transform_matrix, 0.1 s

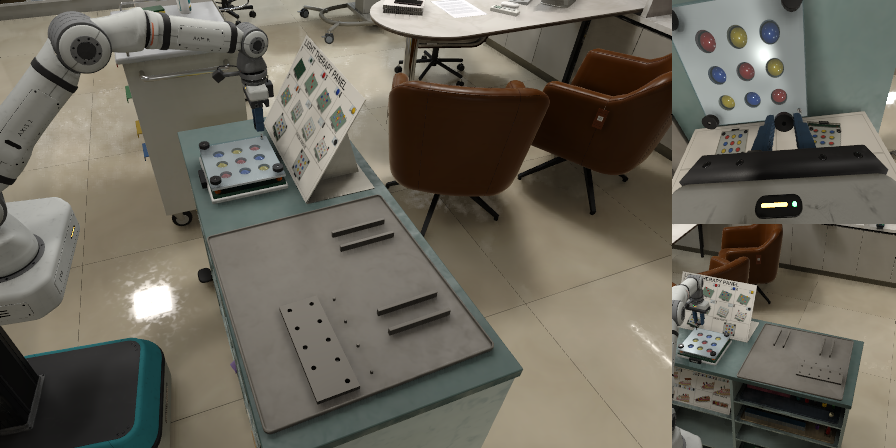R 675 252 115, 0 -1 -100, -11 99 -1, 26. Base. Camera 612 -918 781, 18 73 -66, 97 -22 1
matrix: -0.994 -0.105 -0.001 0.675 -0.105 0.994 -0.010 0.252 0.003 -0.010 -1.000 0.115; gripper: 0.026
base: 0.000 0.000 0.000

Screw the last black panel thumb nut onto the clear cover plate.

matrix: -0.980 -0.200 -0.001 0.679 -0.200 0.980 -0.010 0.279 0.003 -0.010 -1.000 0.115; gripper: 0.000
